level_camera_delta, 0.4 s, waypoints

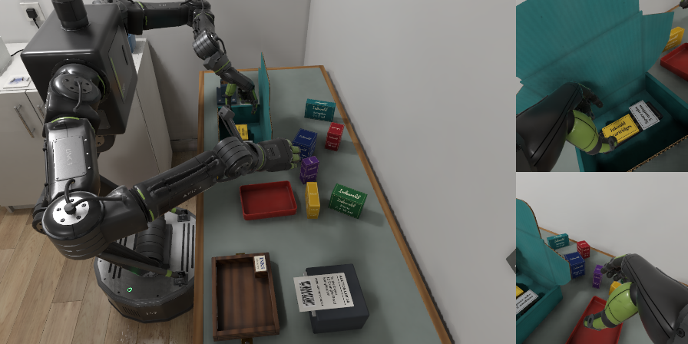R 39 620 653, -3 84 54, 94 -15 29, 81, tips 15 -1 124, 21 95 125, 4 95 125, -13 95 122, -27 95 107. L -47 675 927, -1 96 -27, -100 -1 0, 38, tips 15 -10 124, 15 -83 126, 6 -44 74, -10 -41 66, -22 -39 60. Base. Camera 789, 1 72 69, 100 -1 0

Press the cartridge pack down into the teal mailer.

R491502516529508513505t500498500i500502500m500502500r500502500l500504498 L500497502500500500499t500501500i500500500m500500500r500500500l500500500 B500500500
